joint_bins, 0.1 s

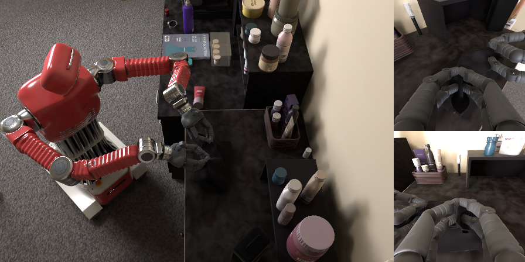R joints 116 -2 -74 56 -109 41 -76, 804 208 121, 61 68 -40, 75 -67 0, 0, tips 18 -4 147, 18 5 148, -18 10 145, -18 -10 146. L joints 111 54 -65 105 -124 76 -43, 743 291 100, 81 -2 -58, -3 -100 0, 0, tips 19 4 147, 18 -6 148, -18 -8 145, -18 10 146. Torso joints 134. Camera 1248 -284 1300, -39 40 -83, 72 70 0

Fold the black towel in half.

128 133 127 136 126 131 134 0 128 128 128 128 128 128 128 128 128 128 128 128 128 127 128 131 128 130 130 0 128 128 128 128 128 128 128 128 128 128 128 128 128
